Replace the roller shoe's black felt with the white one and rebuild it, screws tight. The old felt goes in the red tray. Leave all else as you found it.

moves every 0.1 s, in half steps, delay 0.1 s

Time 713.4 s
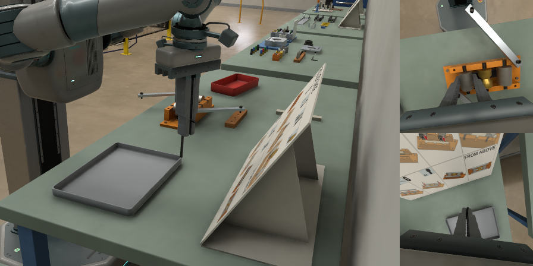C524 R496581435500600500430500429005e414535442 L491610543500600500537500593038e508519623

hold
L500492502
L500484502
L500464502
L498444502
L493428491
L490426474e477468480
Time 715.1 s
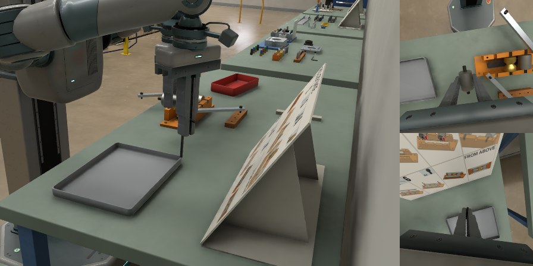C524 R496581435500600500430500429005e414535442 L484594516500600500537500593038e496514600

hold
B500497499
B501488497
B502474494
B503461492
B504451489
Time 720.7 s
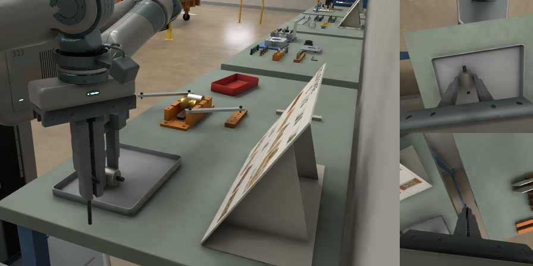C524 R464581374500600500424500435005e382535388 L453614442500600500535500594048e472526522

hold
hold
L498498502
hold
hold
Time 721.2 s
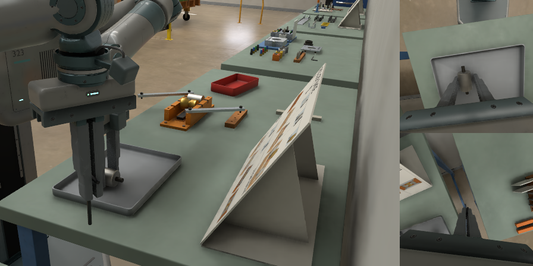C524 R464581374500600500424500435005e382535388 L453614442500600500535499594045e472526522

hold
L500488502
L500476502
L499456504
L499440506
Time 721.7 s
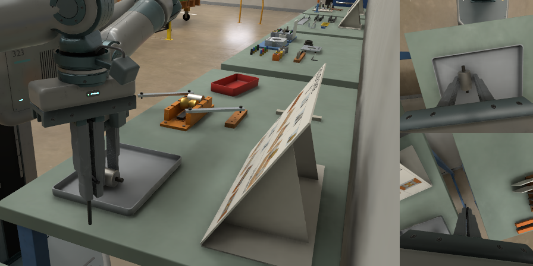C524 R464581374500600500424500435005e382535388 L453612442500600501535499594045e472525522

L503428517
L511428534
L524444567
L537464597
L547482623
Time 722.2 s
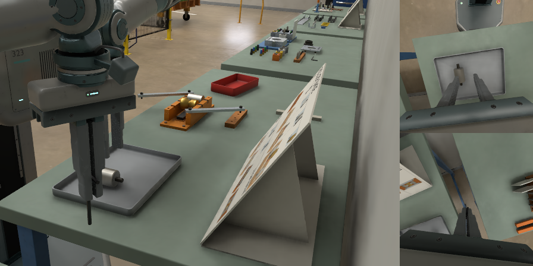C524 R464581374500600500424500435005e382535388 L457598452501600500535500594045e476516534

L551492636500500500497
L552496642500500500497e557480627
L552498642
L552498642
L552500642
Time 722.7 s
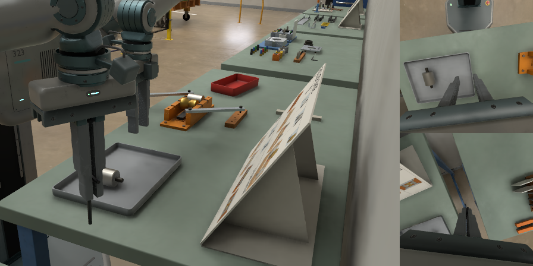C524 R464581374500600500424500435005e382535388 L468596482501600499535501594042e488511564

L554500642
L554498642502502500500
L554498642e518514641
L552500642e508516639
L552500642e502522642
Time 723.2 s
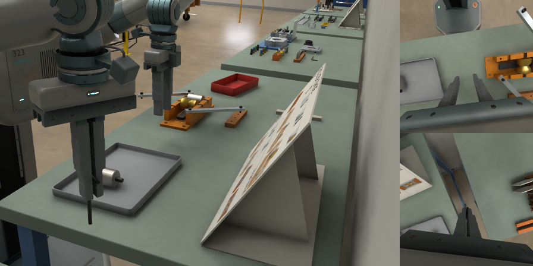C524 R464581374500600500424500435005e382535388 L480597514501600499536501593042e493513597

L552498642e495532645
L554498642e487538644
L552500642e480544641
L552500642e472548635
L553500640e465550628
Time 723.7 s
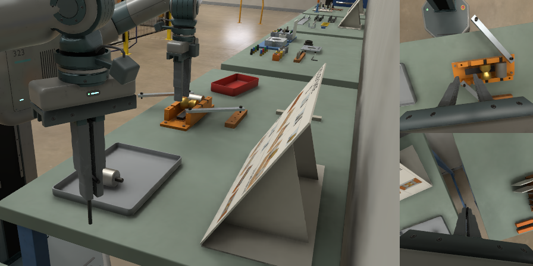C524 R464581374500600500424500435005e382535388 L492597545501600499536501593042e489521631

L548504629
L541510612502502500500
L530514578
L519516548
L507510521
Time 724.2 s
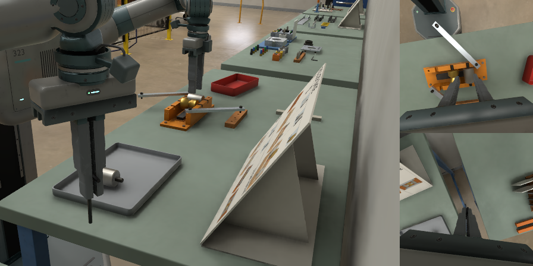C524 R464580374500600500424500435005e382535388 L500598567500600499537501593042e483531650

hold
hold
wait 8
L498500500
hold
hold
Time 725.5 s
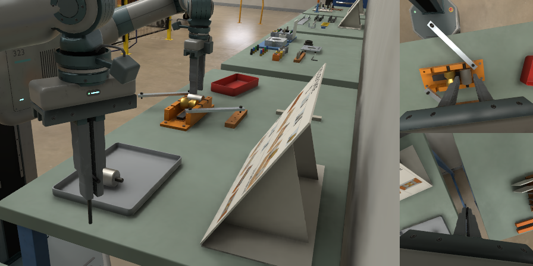C524 R464581374500600500424500435005e382535388 L501600568500600500537500593042e482532652

L498498500
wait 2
L498504500
L498512500
L498526500
L498536500
L498538500
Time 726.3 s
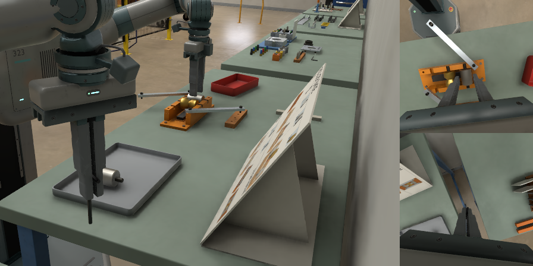C524 R464581374500600500424500435005e382535388 L501603568500600500537500593042e483534651

L498534502e505506495
L498522502e503500494
L498514500e503500496
L498506500500500500500e505504495
hold
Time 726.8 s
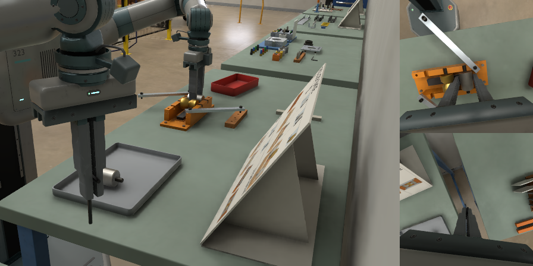C524 R464581374500600500424500435005e382535388 L501609568500600500537500593042e483535651

hold
hold
L498498502500500500460
L498498502500500500460
L498498502500500500462
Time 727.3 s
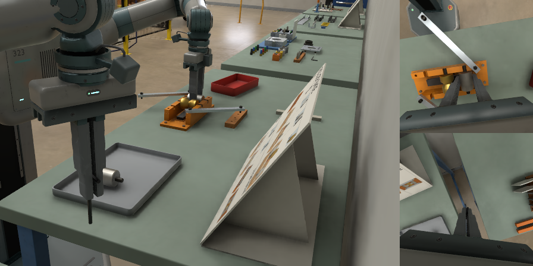C524 R464581374500600500424500435005e382535388 L501609568500600500537500593038e484535651

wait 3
L498492500
L498484500
L498462500
L498440498
L492424485
L483426465
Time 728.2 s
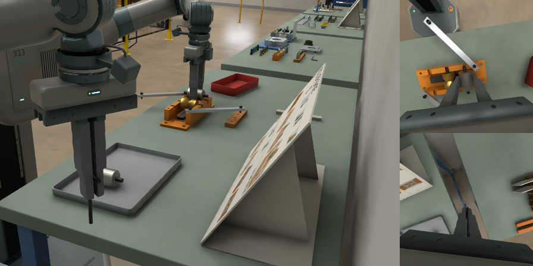C524 R464580374500600500424500435005e382535388 L501603568500600500537500593038e483534651

L472444433e519446434
L462468405e529442407
L454486383500498500500e536444386
L447494372e537452372
L446500368e534458364
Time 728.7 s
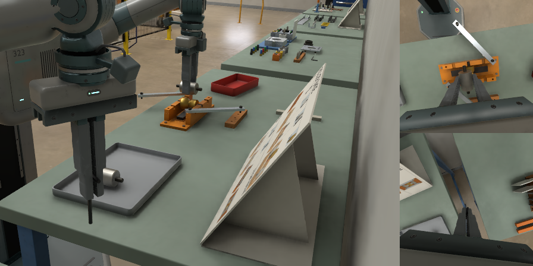C524 R464581374500600500424500435005e382535388 L493594546500600501536499593038e489520631

L446502368e526464360
L446500368e519468357
L446502370e512476358
L446502368e505480355
L448500368e497484356
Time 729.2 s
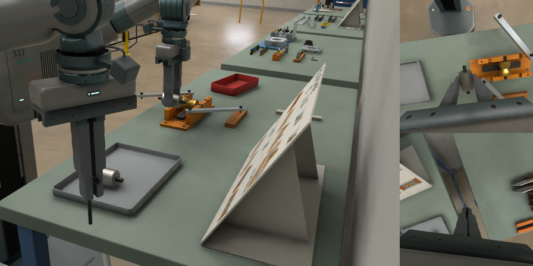C524 R464581374500600500424500435005e382535388 L481596516500600501536499593038e493512599

L448500368498498500500
L448500370
L446502370
L448502370
L448502368
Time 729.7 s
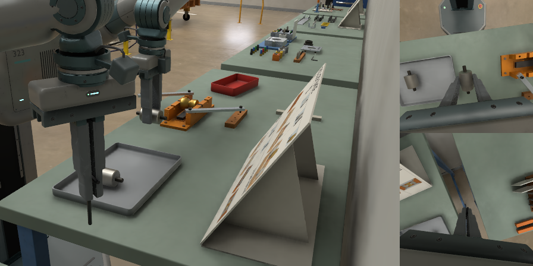C524 R464581374500600500424500435005e382535388 L470597486500600501535499594038e489511566

L450500370
L451506377e453518377
L457512390
L467526416
L479540444
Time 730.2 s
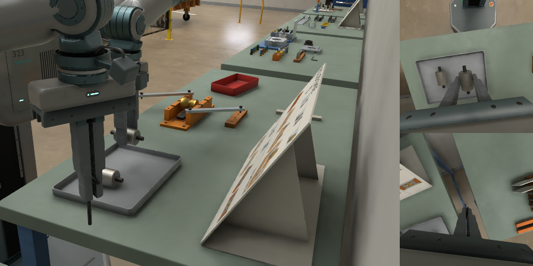C524 R464581374500600500424500435005e382535388 L460599461500600501535499594038e481514544

L490542472
L497534491
L500516500498498500500
hold
hold
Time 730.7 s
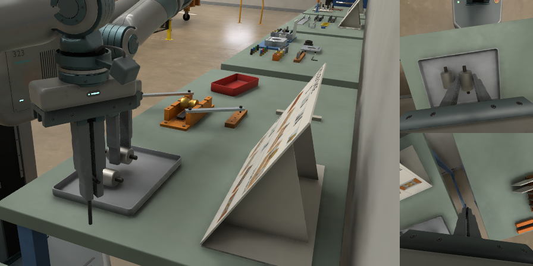C524 R464581374500600500424500435005e382535388 L458607455500600500535500594038e479519536

hold
hold
hold
hold
L499496504
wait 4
L499494504
hold
hold
L499496504
L499500506500502500500
L499508506
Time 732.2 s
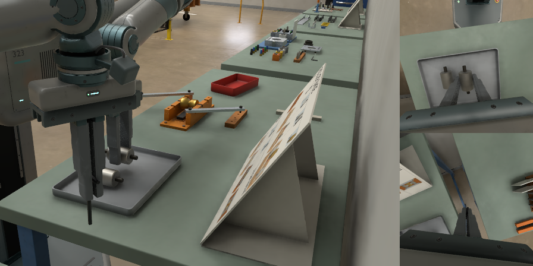C524 R464581374500600500424500435005e382535388 L459608455500600500535500594038e479519536

L497518506
L497522504
L498522502
L500516502
L500510502
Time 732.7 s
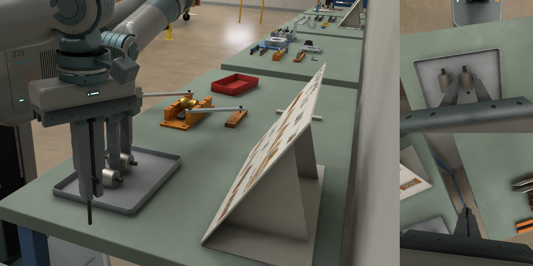C524 R464581374500600500424500435005e382535388 L458613456500600500535500594038e480522535

hold
hold
hold
L497498504500500500510
L497498504500500500507
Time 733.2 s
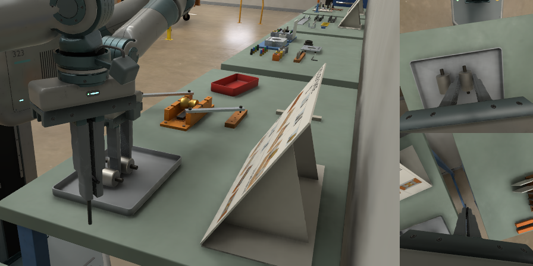C524 R464581374500600500424500435005e382535388 L459614456500600500535500594042e480522535

hold
hold
hold
hold
hold
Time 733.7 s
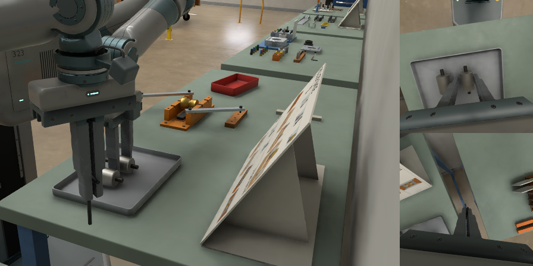C524 R464581374500600500424500435005e382535388 L458614456500600500535500594045e480522535

L500490502
L500478502
L500458502
L501440504
L503428517
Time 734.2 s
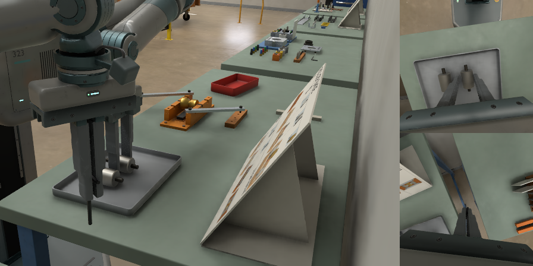C524 R464581374500600500424500435005e382535388 L459608456500600500535500594045e480519536

L511428534
L524444565
L536464595
L546482621
L550492633500500500497e545486623
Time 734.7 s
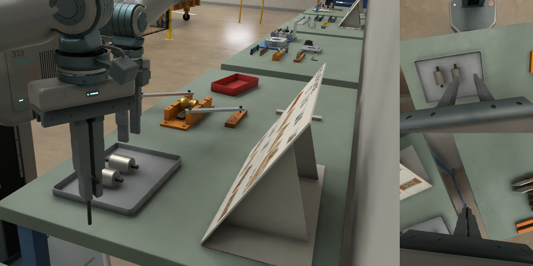C524 R464581374500600500424500435005e382535388 L464597471500600500535500594045e485512552

L551496640e542490630
L551498640e538498632
L551498640502502500500e533506635
L553500640e525512638
L553500640e518516641
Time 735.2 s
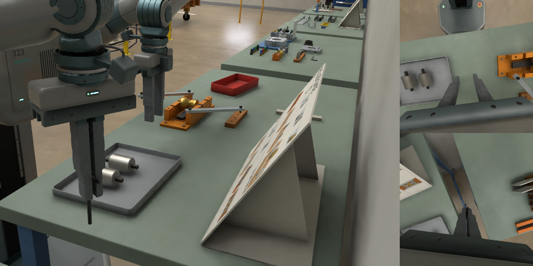C524 R464581374500600500424500435005e382535388 L476597502500600499536501593042e492511584

L553500640e510522641
L553498640e504526642
L553498640e495532643
L553498640e488538642
L551500638e480542637
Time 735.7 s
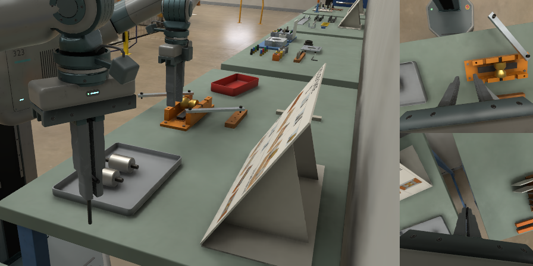C524 R464581374500600500424500435005e382535388 L488597533500600499536501593042e492517618

L547504627e477544622
L541510610502502500500e476540599
L528516577e483532566
L517516547e492524535
hold
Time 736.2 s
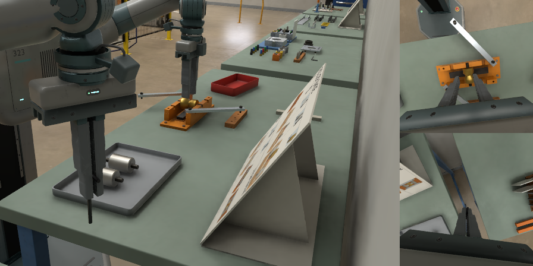C524 R464580374500600500424500435005e382535388 L496599555500600499537501593042e487525640

L503504507
hold
hold
L498498502
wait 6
L498498500
hold
hold
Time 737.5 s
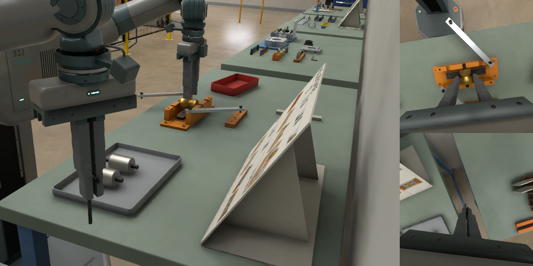C524 R464581374500600500424500435005e382535388 L496600556500600500537500593042e487526640

hold
L498506500
L496512499500498500500
L496526499
L496536499
L498538500
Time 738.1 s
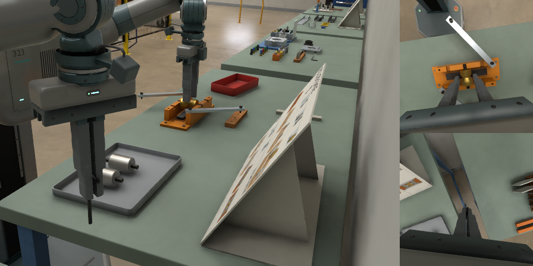C524 R464581374500600500424500435005e382535388 L496604555500600500536500593042e488528640

L498534500
L498524500
L498516502
hold
hold
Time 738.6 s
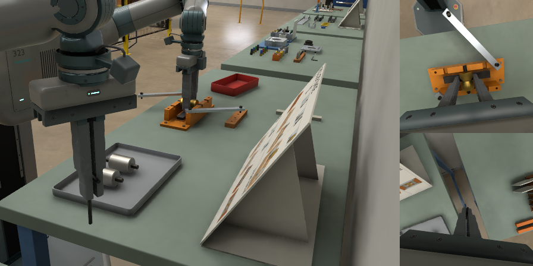C524 R464581374500600500424500435005e382535388 L496610555500600500536500593042e489530639

hold
L500498500500500500460
L500498500500500500460
L498498500500500500490
L498498500500500500490
L498498500500500500490
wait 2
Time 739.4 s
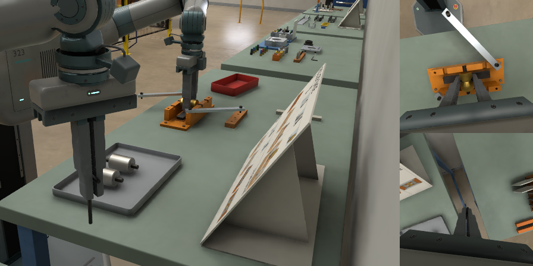C524 R464580374500600500424500435005e382535388 L496610555500600500536500593038e489530639

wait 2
L498494500
L498484500
L498464500
L496442497
L492428487e492462487
L485426469e497454467
L476444437e508450436
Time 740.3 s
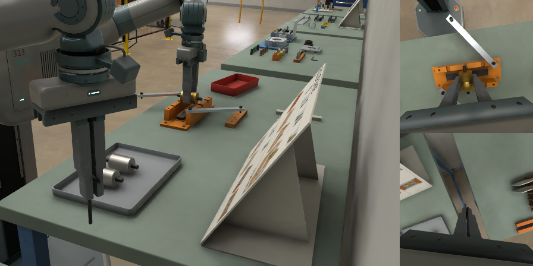C524 R464580374500600500424500435005e382535388 L495600554500600500536500593038e488524638

L464466409e519454406
L455486388e525458382
L449496376e525462368
L447500372498498500500e520468363
L445502372e512474360
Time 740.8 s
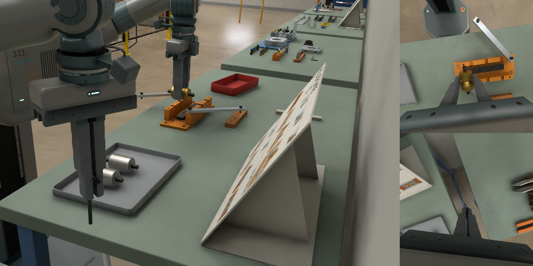C524 R464581374500600500424500435005e382535388 L487595532500600501536499593038e492514612

L447504372e504480359
L447502372e498486358
L447502372e492490359
L447504372e486496360
L447502372e479500363
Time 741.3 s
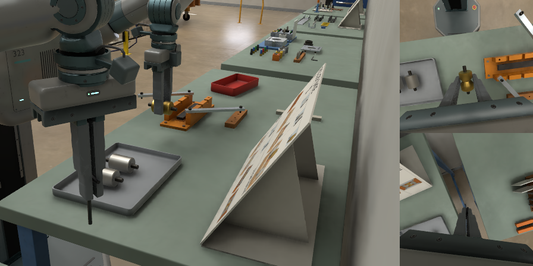C524 R464581374500600500424500435005e382535388 L477596505500600501535499594038e492511586

L449504372e473506366
L452508381
L456516392
L468528420
L478540448498498500500
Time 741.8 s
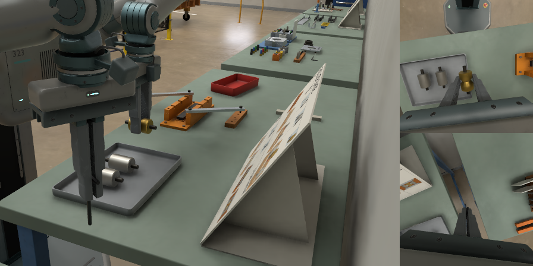C524 R464581374500600500424500435005e382535388 L465599475500600501535499594038e485513553

L490540476
L497532493
L500516500
hold
L500498502
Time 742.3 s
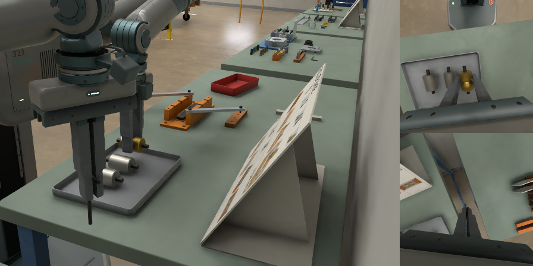C524 R464581374500600500424500435005e382535388 L463607469500600500535500594038e485516549

hold
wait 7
L499494504
L499494506
hold
L499496504
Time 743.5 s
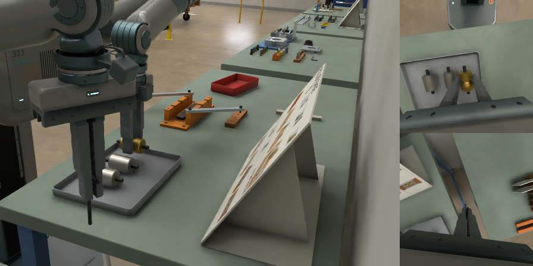C524 R464581374500600500424500435005e382535388 L463607470500600500535500594038e486517549

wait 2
L499496504
L501498506
L501504506498500500500
L501512506
L499518506
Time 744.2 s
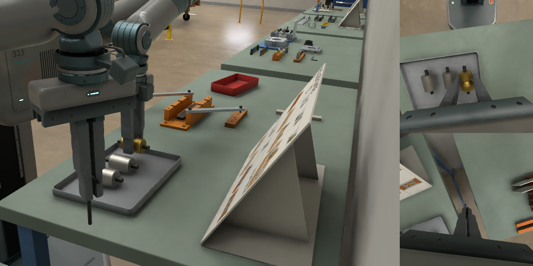C524 R464581374500600500424500435005e382535388 L464608470500600500535500594038e486517549

L499520504
L499518504
L500514502
L499510504
L497506504
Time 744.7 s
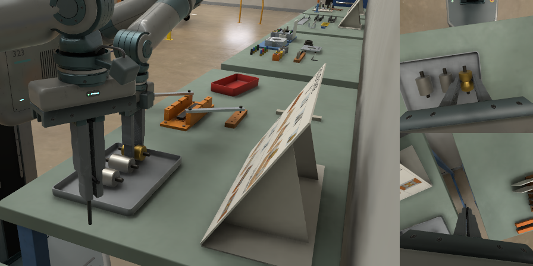C524 R464581374500600500424500435005e382535388 L464613470500600500535500594038e487520549

hold
L498498502
hold
hold
L500496502
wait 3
L499498504500500500510
